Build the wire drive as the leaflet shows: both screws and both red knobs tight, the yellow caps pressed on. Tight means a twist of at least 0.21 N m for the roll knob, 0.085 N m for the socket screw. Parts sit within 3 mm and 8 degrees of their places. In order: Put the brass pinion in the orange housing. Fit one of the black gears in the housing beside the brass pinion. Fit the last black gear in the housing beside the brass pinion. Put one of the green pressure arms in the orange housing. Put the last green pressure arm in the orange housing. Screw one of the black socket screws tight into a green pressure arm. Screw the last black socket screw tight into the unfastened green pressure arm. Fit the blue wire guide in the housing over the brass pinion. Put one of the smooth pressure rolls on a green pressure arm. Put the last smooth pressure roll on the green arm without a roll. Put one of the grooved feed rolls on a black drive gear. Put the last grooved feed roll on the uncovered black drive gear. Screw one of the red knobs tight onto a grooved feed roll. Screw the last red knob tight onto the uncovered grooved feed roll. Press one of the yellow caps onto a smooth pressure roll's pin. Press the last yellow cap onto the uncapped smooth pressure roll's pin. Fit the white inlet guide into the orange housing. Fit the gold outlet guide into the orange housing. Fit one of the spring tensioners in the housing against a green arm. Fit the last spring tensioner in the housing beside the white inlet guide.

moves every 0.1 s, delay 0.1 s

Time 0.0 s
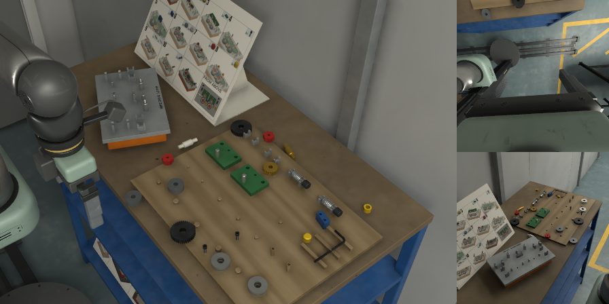C545 R441685402500600500561500420110e372625462

hold
R504501505
R510503513500501500500
R518506523500502500500
R525509532500503500500
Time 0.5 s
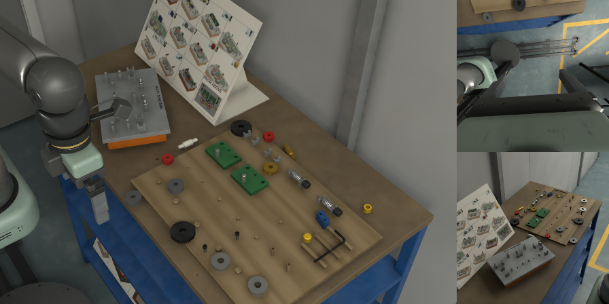C545 R445686408500600500559500420110e373625462

R529510537500504500500
R532510539500504500500
R532510539500503500500
R532510540500503500500
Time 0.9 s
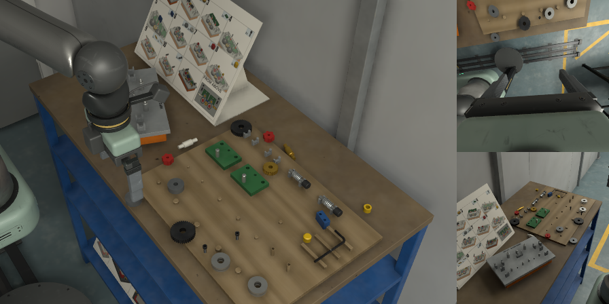C545 R458691425500600500555500416110e377625464

R531510540500504500500
R531511540501504500500
R532511540501503499500
R532510539500503499500
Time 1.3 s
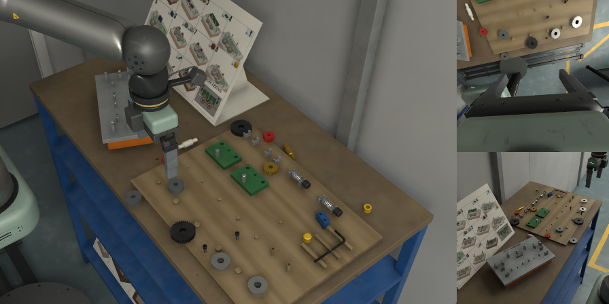C545 R470695440500600500550500414110e383627466

R532510540500504500500
R531511540500504500500
R531511539500503500500
R529510536500503499500
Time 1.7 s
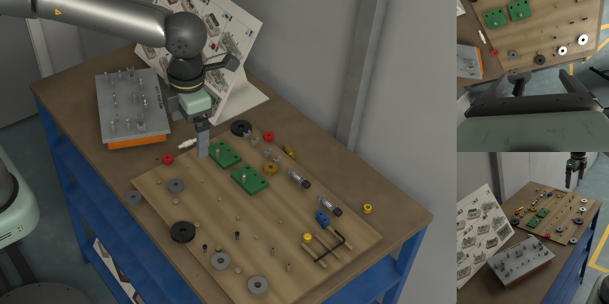C545 R484699458500600500546500411110e394630470

R523511528
R514512519501501500500
R507509509501501500500
hold
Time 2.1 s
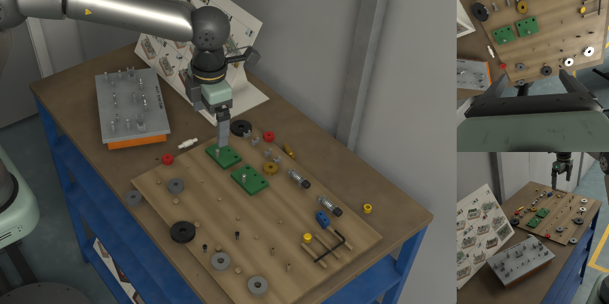C545 R493704469500600500543500410110e403634474

R500501500
hold
R500500500500500500460
R503504502500501500460
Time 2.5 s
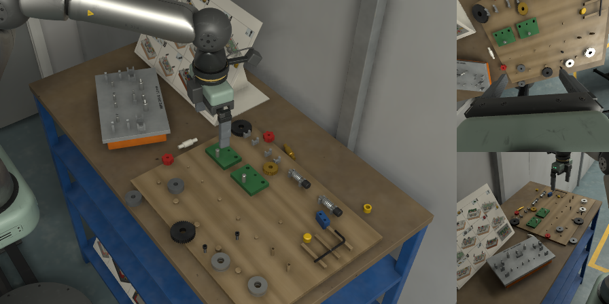C545 R493705469500600500543500410108e403635474

R509510506500501500460
R517519510500501500474
R523526514500502500500
R526531517500503500500
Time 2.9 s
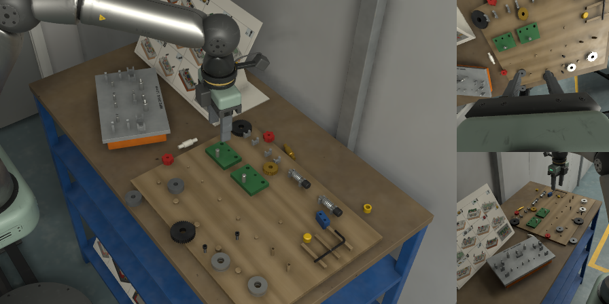C545 R499712473500600500541500409051e411639476

R529533519500504500500
R530533519500504499500
R529534519500503499500
R529534519500503499500
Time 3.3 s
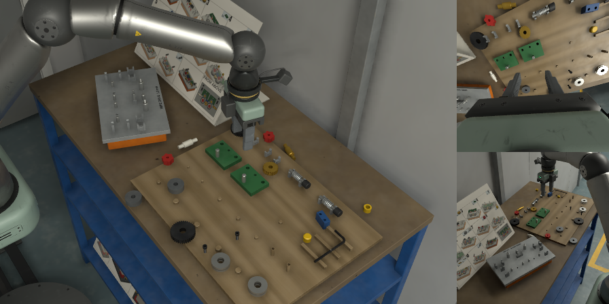C545 R511725481500600500536500407051e421647479

R530533518500503500500
R528533518500503500500
R525531516500503499500
R519526512500502499500
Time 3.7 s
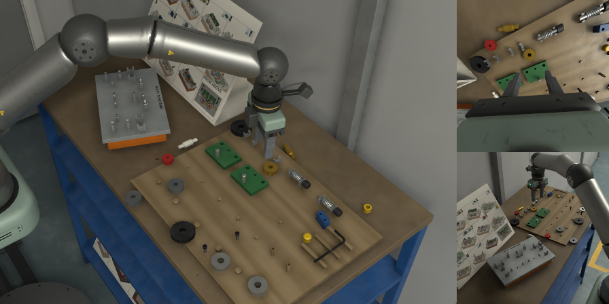C545 R524741490500600500531500405051e436665484

R512520507
R506512504500501500500
R502505502
hold
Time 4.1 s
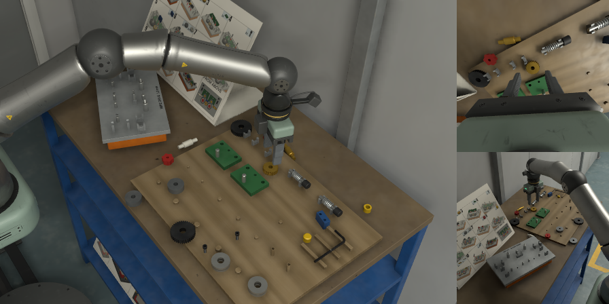C545 R528747492499600500530500405051e439671485

hold
R500501499
R499509499
R498518499
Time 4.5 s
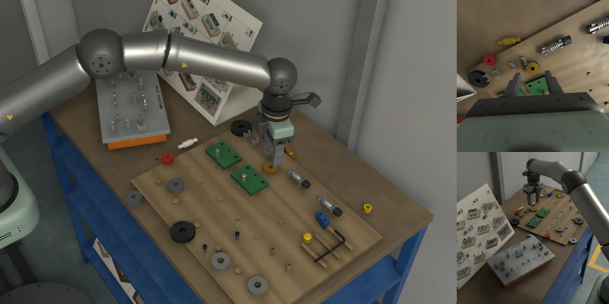C545 R527749492500600500530500404051e440671485

R499522500
R500520500500500499500
R499518499
R499515500
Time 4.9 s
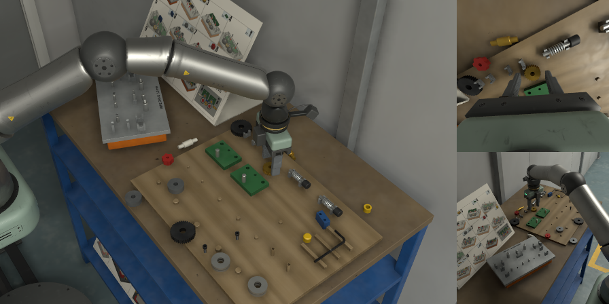C545 R527757492500600500530500404051e440672485

R500509500
hold
hold
R500500500500500500474
hold
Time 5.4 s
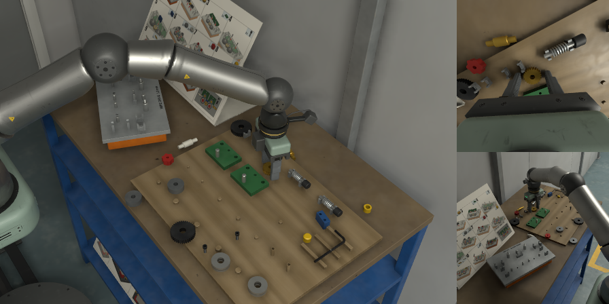C545 R527760492500600500530500404051e441673486

hold
hold
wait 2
R500489500
R498477501
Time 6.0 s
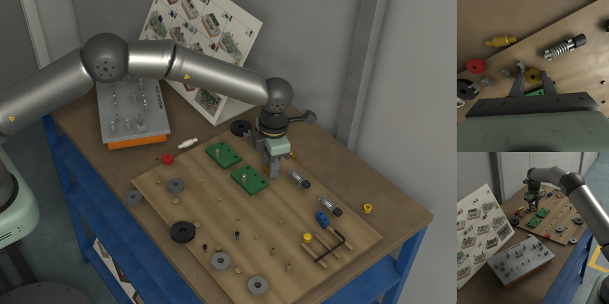C545 R527760492500600500530500404034e441673485

R489471507
R479473515500499500500
R470478522
R463485525500499501500
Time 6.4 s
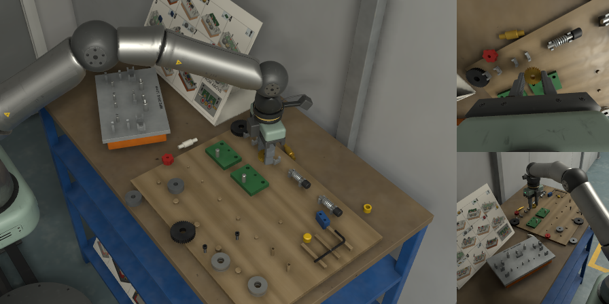C545 R521748496501600500530500405034e432661488

R459490528500498501500
R457489530500498500500
R457487530500498500500
R457485529
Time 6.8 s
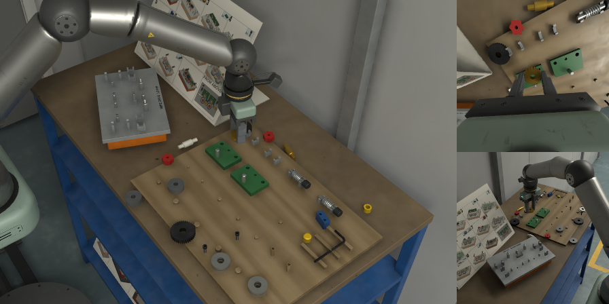C545 R502743508501600500533500406034e418648492

R457485529500498501500
R457487530
R456492530500498500500
R456496531500498500500
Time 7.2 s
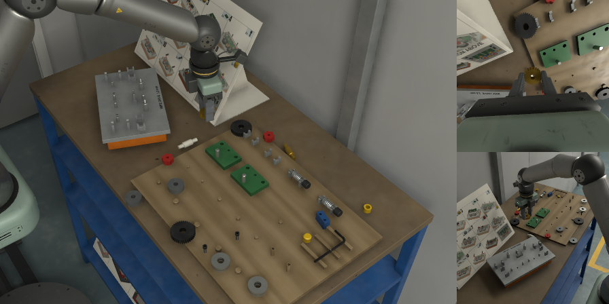C545 R483737521501600500535500406034e404638494

R455498531
R455500531500498501500
R455500531
R457501531500498500500
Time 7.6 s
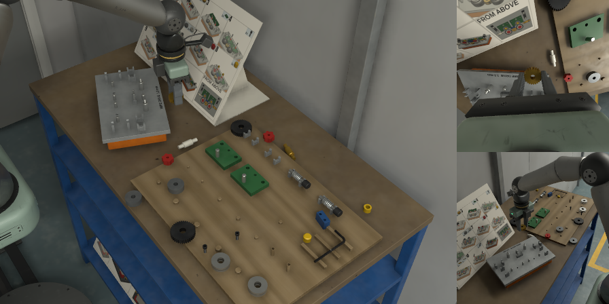C545 R466737533501600500537500407034e395634496

R459506529
R463512525500499500500
R476516517
R488517508
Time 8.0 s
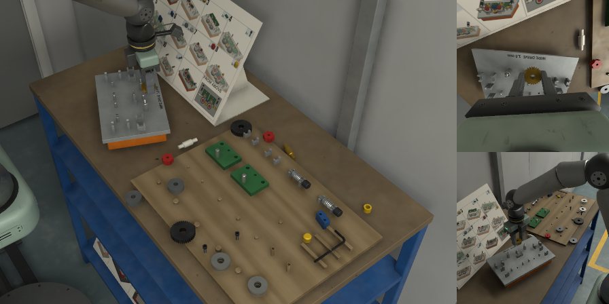C545 R448740545501600500539499408034e388632498

R496512502
hold
R500500500500499500500
hold
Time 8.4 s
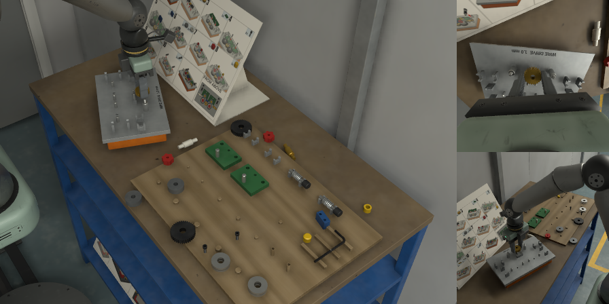C545 R444745547501600500540500408034e388633500

hold
hold
R501502501
R501504501
R501505500
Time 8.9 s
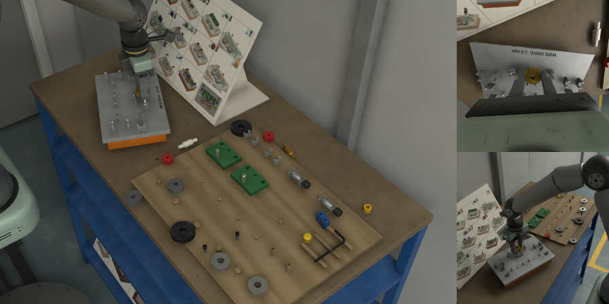C545 R445745547501600500540500408034e389633500

R500505500
R500505500
R500505500
R500505500
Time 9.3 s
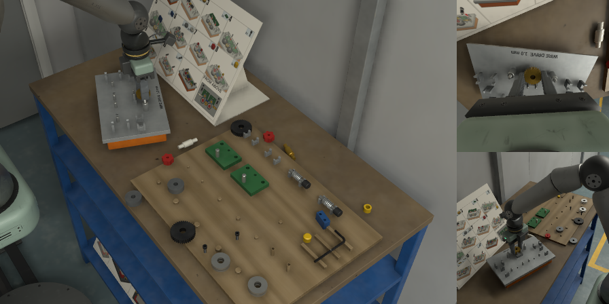C545 R445747548501600500540500408034e389634501

R500505500
R500505500
R500505500
hold
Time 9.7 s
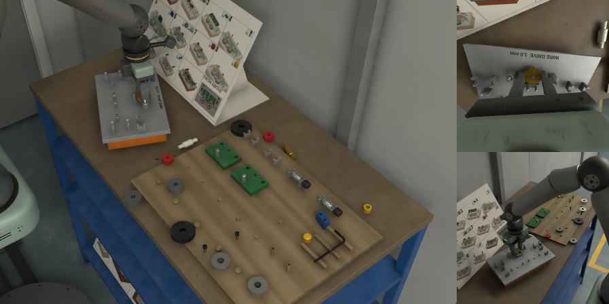C545 R445750548501600500540500408034e390635502

R500501500
hold
hold
R500500500500500500510
R500500500501500500509
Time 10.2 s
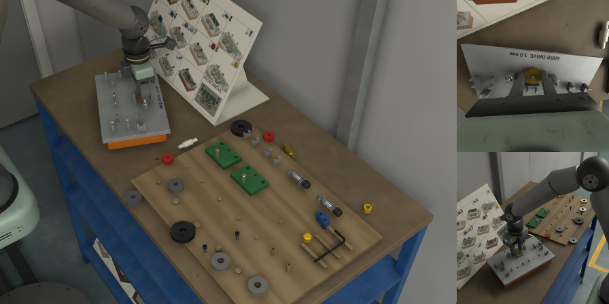C545 R445751548501600500540500408034e391635502

hold
hold
R500494500
R500484500
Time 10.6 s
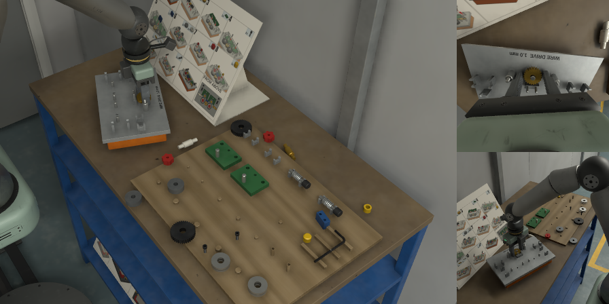C545 R445750548501600501540500408043e390634501

R501473497
R502465492
R505468481
R510480466
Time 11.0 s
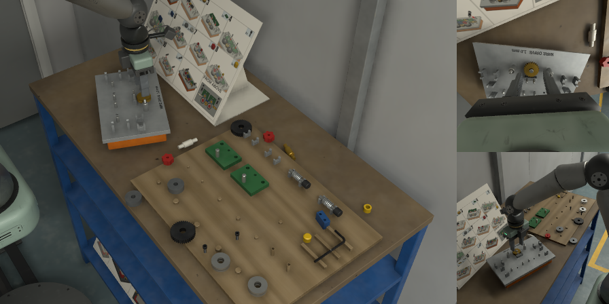C545 R445738545501600501540500409043e385630495

R514492455499499501526
R515498450
R515500449
R515500448500499500500
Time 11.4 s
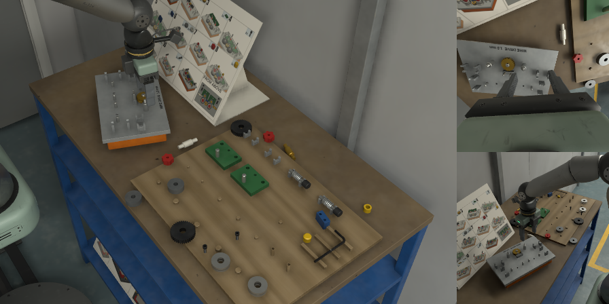C545 R452734525500600500541500409069e384628487

R516500448
R515500448
R515502449499499500500
R515505449
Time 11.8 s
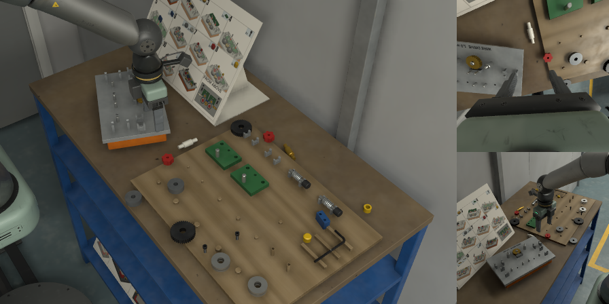C545 R458734505500600501542501409069e384628482

R516509450500499500500
R515512450
R515513450
R515513450499499500500
